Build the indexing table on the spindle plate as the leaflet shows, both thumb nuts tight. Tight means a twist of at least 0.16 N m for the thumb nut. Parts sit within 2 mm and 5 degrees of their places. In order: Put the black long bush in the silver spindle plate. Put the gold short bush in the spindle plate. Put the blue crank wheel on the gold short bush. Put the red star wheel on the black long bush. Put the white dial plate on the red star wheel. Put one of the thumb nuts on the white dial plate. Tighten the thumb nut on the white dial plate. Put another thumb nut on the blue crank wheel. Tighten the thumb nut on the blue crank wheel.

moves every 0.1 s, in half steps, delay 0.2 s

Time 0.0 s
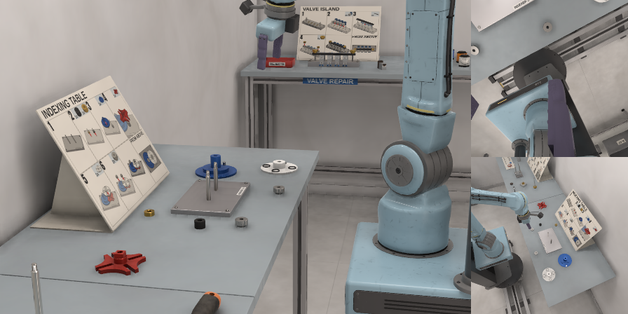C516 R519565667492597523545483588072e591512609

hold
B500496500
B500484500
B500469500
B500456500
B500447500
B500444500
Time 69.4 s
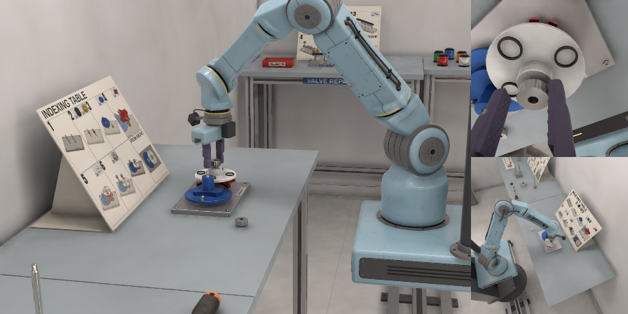C516 R485630679500600500554500584038e538533637

R481500501500390500500
R483498497501388502500
R485498493501386502500
R486500491500390500500
R486500488500388500500
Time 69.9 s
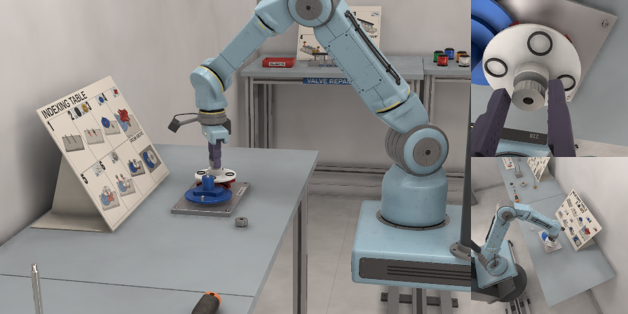C516 R481630680499600500464499593038e539531647

R489500485500386500500
R494500482500388500500
R499500481500390500500
R501500482501390502500
R505500484501386502500
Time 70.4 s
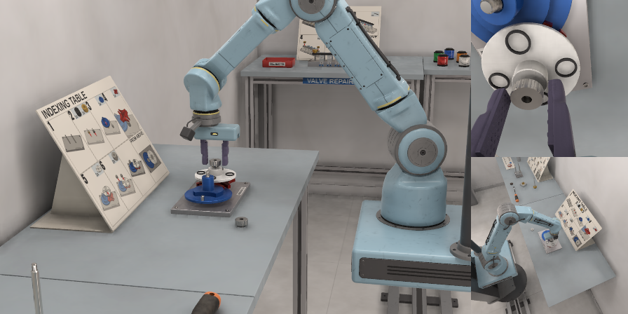C516 R478630677500600500401500514038e541530655

R509500486500386500500
R512500486500388500500
R515500489500390500500
R517500493503388500500e516494533
R518500497503388500500e518494534
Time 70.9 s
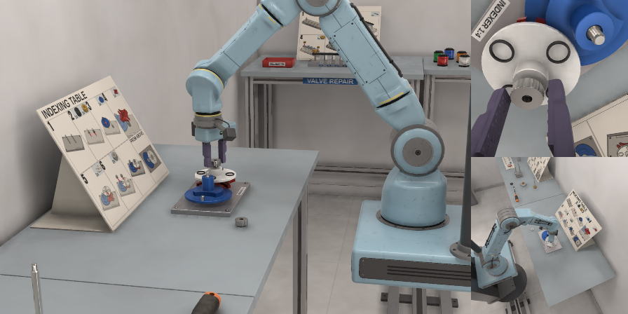C516 R480630672499600500438499421038e544528662

R517500500500388500500e517496530
R518500504500388500500e515496531
R518500507500388500500e515498531
R515500511500388500500e515500534
R512502513500390500500
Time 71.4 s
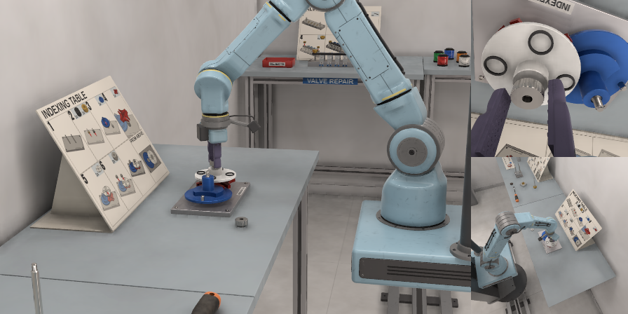C516 R485630672499600500538500408038e548527670

R507500517500390500500
R505500516500392500500
R500500517500394500500
R499500518500394500500
R495500516500394500500
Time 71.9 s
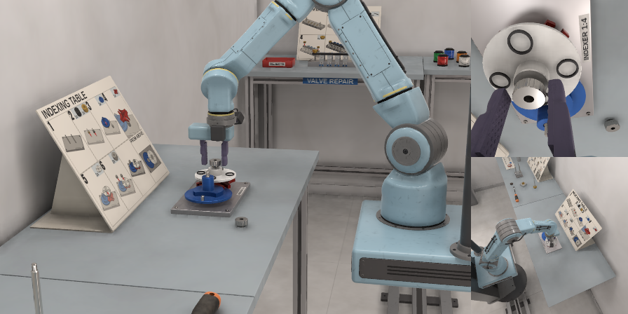C516 R487630675499600500599501487038e551527680

R493500515500394500497
R490500510500410500500
R489500505500430500487
R492500499500458500500
R495500496
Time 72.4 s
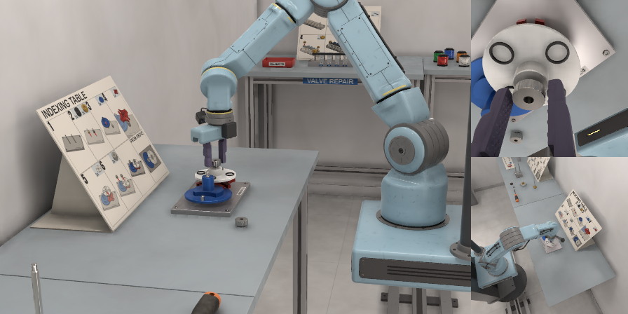C516 R486630679499600500567501574035e552531690

R499500498502498499494
hold
hold
R502500496500528500500
R505502494500560500500
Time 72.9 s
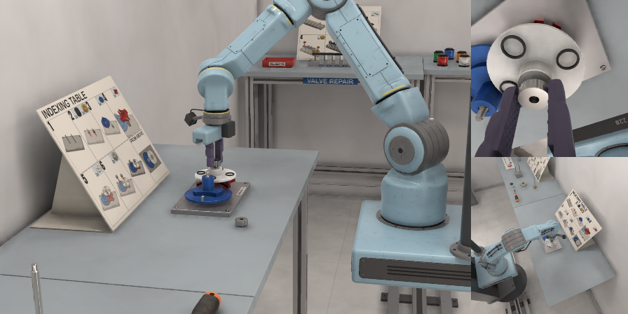C516 R484630679499600500552500585027e551532691

R506502491500584500500
R506502488498598501500
R505502486498606501500
R502500486500608500500
R498500484500610500500
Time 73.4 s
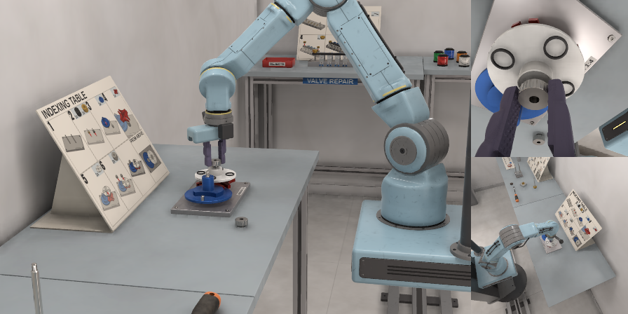C516 R486630678499600500586500552027e551530686

R495500484498612501500
R492500486498614501500
R491500487500614500500
R487500489500614500500
R486500491498612501500
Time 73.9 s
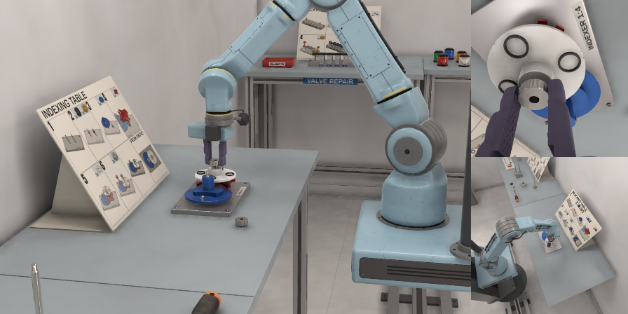C516 R486630675500600500589500454027e550527675

R484500495498612501500
R483500497500614500500
R483500500500614500500
R484500505500612500500
R485500506500614500500
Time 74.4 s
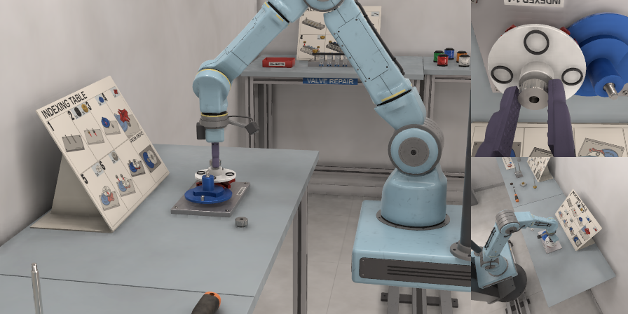C516 R483630673500600500492500400027e546527666

R487500509500614500500
R489500513500612500500
R492500513500614500500
R495500514500614500500
R498500514500612500500
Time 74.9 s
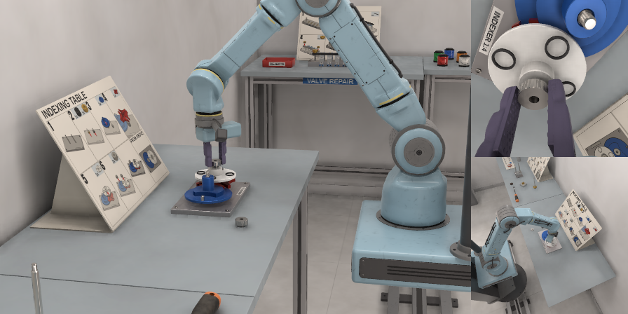C516 R480630674500600500409500458027e543528659

R501500514500612500500
R505500514500614500500
R508500511500614500500e495504476
R510502510499612498500
R512502506499612498500
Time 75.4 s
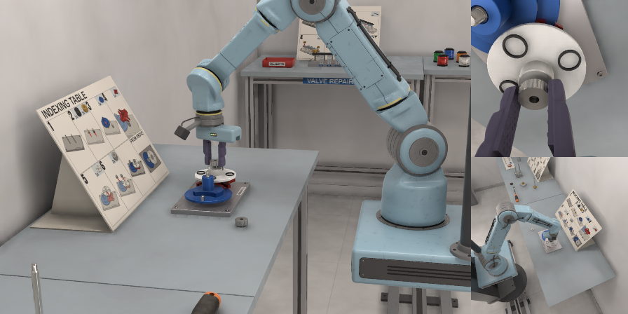C516 R480630678499600500419499559027e541530651

R512502503499612498500
R513502501499614498500
R513502498499610498500
R512502496500592500500
R508502494500568500511
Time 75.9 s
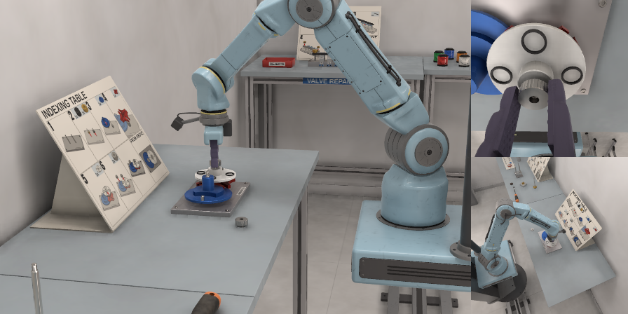C516 R483630680500600500512500599027e539531642

R505502496500540500500
R502502499500514500500
R500500500
hold
hold
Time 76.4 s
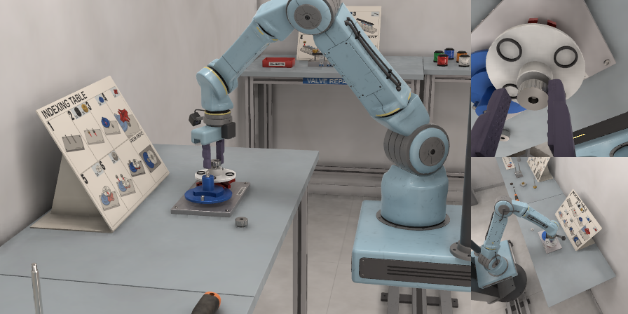C516 R485630679499600501561500579038e538533636

R499500506500472500500
R497500510500440500500
R490498510500414500500
R484500505500396500500
R483500500500390500500
R483498497500388500500
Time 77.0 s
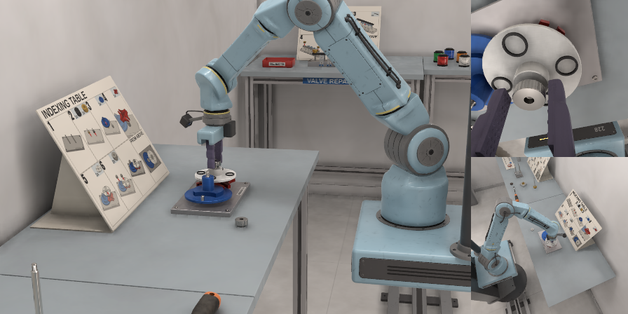C516 R484630680500600500526500597038e539532641

R484498495500388500500
R483500490501388502500
R488500487501388502500
R491500484500388500500
R495500484500388500500
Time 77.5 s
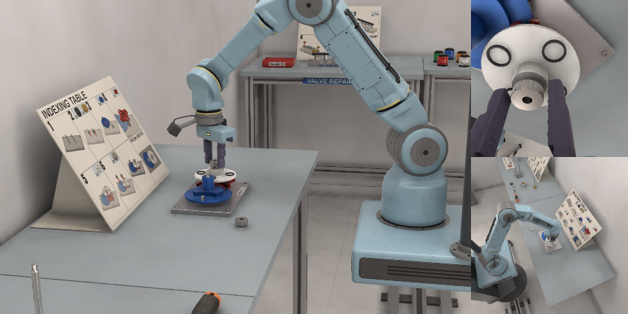C516 R480630679499600500429499571038e539530651

R497500482500388500500
R501500482500388500500
R505500484500390500500
R511500485500388500500e515492531
R512500486501390502500e515492531
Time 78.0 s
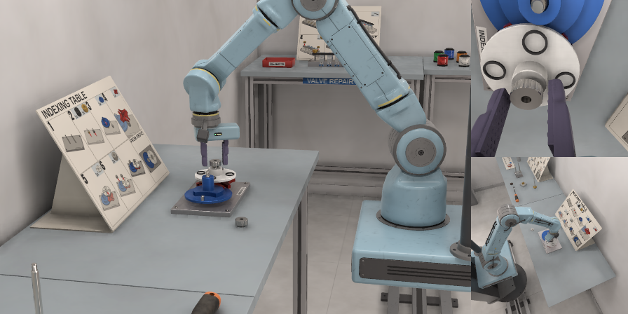C516 R478630675499600500404499473038e542529658

R515500489501388502500
R517500493502388499500
R518500497502390499500
R517500500500388500500
R518500504500388500500
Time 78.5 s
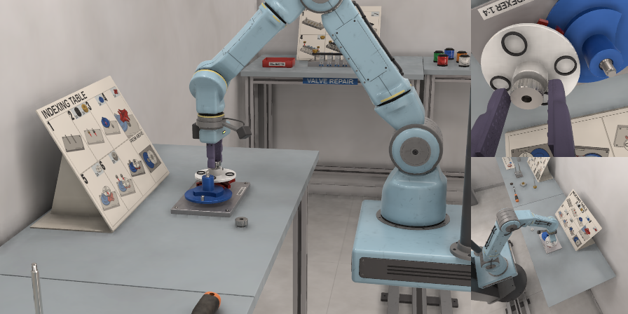C516 R482630671499600500477500403038e545527666

R516500508500388500500
R515500511500388500500
R512502513500388500500
R509500516500392500500
R505500516500392500500
